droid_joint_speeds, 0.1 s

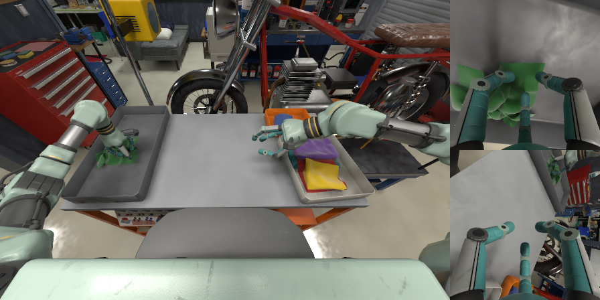R joints 83 63 -90 125 109 -44 46, 443 -124 1091, 22 73 -65, 87 15 47, 41, tips 0 -29 147, 24 14 147, -25 14 147. L joints 46 49 -34 75 101 -125 97, 522 460 924, 0 0 -100, -72 -69 0, 41, tips 0 29 147, 25 -14 147, -24 -14 147. Torso joints 461. Base. Head 0 52. Camera 101 0 1490, 61 0 -79, 0 -100 0

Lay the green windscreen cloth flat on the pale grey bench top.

[0.00, 0.00, 0.00, 0.00, 0.00, 0.00, 0.00, 0.71, 0.000, 0.000, 0.000, 0.000, 0.000, 0.000, 0.000, 0.000, 0.000, -0.06, -0.04, 0.02, -0.05, -0.11, 0.10, -0.09, 0.71, 0.000, 0.000, 0.000, 0.000, 0.000, 0.000, 0.000, 0.000, 0.000, 0.000, 0.000, 0.000, 0.00, 0.00, 0.00]
